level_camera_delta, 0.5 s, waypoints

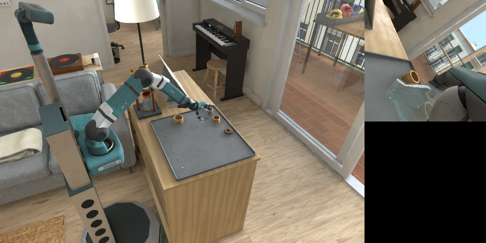R 110 1021 1377, 31 95 4, 62 -24 74, 76, tips 15 2 124, 21 94 126, 4 93 125. Base. Camera 1094, -2 62 79, 100 4 0

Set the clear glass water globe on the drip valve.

R470456490475464452486t500522500i499486501m500491499 B500500500
